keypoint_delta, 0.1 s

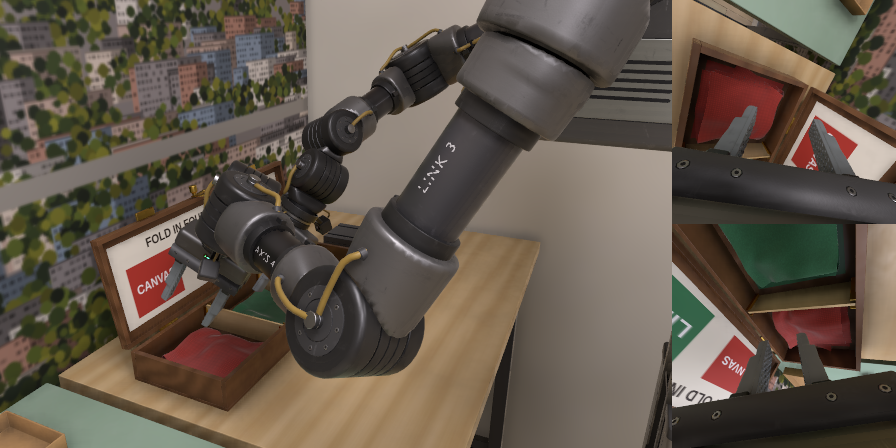R -146 432 884, -56 81 -14, 73 41 -55, 30. L -222 414 759, -48 86 15, -84 -51 22, 61. Base. Camera 553, 0 35 93, 100 1 0

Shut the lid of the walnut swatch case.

R535480535521518506517505493 L504470507492498485505499532 B500500500
